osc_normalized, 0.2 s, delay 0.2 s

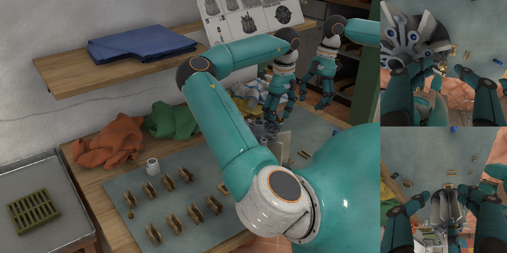R 428 -252 192, 0 26 -97, -100 0 0, 53, tips 0 -36 145, 12 35 146, -12 35 146. L 408 -98 197, 0 0 -100, 11 -99 0, 40, tips 0 29 145, 12 -28 146, -12 -28 147. Base. Camera -257 574 753, 74 -41 -53, -51 -86 -6

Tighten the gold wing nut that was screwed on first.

[0.000, 0.000, 0.000, 0.000, 0.000, 0.000, 0.15, 0.000, 0.000, 0.000, 0.000, 0.000, 0.000, 0.000, 0.000, 0.000, 0.000, 0.000, 0.000, 0.000, 0.000, 0.000, 0.47, 0.000, -0.034, 0.001, 0.000, 0.032, 0.000, 0.000, 0.033, 0.000, 0.000, 0.000, 0.000]
